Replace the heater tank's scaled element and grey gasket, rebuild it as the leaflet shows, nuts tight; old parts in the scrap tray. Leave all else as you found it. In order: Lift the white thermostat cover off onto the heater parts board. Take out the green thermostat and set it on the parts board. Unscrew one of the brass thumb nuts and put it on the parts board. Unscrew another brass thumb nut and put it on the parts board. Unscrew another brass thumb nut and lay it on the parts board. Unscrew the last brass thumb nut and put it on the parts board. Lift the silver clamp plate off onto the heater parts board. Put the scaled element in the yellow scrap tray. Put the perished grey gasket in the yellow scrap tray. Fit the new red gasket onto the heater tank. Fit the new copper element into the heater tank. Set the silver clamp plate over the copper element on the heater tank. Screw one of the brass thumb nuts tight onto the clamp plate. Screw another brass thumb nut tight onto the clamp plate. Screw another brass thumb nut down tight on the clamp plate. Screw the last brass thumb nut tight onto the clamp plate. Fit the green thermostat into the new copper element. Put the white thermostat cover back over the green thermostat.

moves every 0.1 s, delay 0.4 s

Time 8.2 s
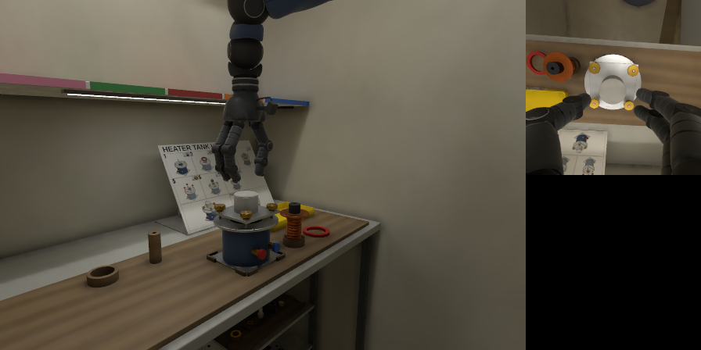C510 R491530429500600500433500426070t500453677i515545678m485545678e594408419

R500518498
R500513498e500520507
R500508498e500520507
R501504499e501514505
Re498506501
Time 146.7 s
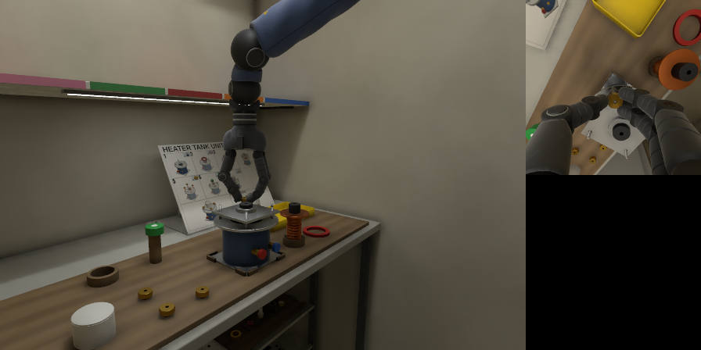C510 R490549446500600501599500488014t500481677i515517678m485517677e583405412

R503498498500454500500e498505501
R503498499501453500500e498505502
R503498499501457500500e498506502
R502498499500473499500
R502498499500491499500
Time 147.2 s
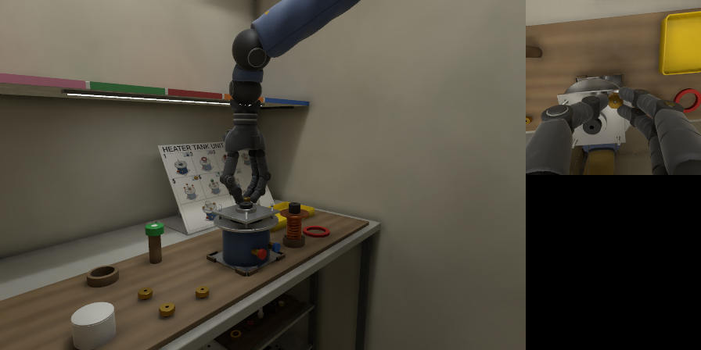C510 R490549445499600500572500570014t500481677i515517678m485517677e583405412

hold
hold
Rt500506498i500496499m500497499e501509505
R502497499500503500500t500499500i500499500m500499500e504513509
R501496499500511500500t500498500i500501500m500501500e508519513
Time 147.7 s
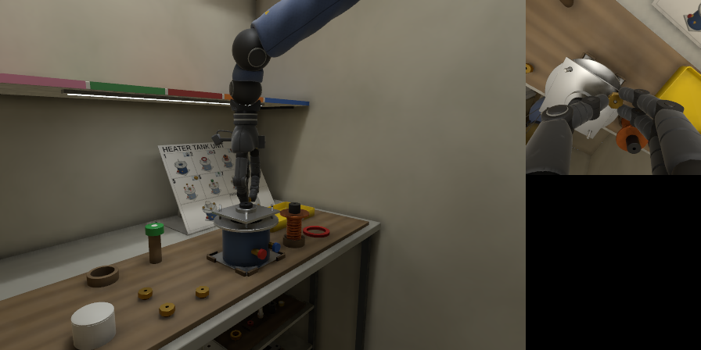C510 R491549445500600500520500598014t500481677i515517678m485517677e583404411

R501496499500521500500t500497500i500503500m500503500e510527517
R501497499500535500500t500497500i500504500m500504500e509528516
R500498499500547500500t500496500i500505500m500505500
R498499499500552500500t500496499
R499499499500552499500
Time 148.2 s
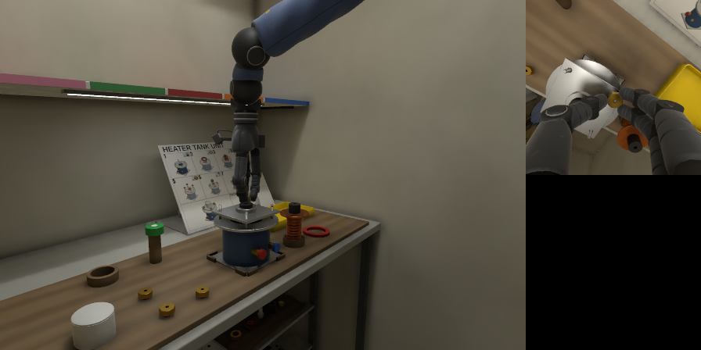C510 R491548445499600500526500597017t500479677i515518678m485518678e585408414

R499499499500550499500t500499500
R499499499500550500500m500501500
R500498499500549500500
R501499499500545500500e501516505
R500499499500542500500e498510502
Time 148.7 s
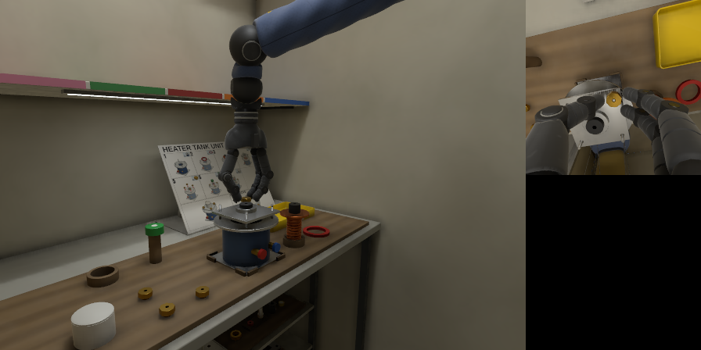C510 R491547445500600500589500545027t500474676i515524678m485523678e591419422

R500499499500545500500e499510502
R500498499500548500500
R501498499500549500500
R502499499500551500500e500517504
R501499499500550500500
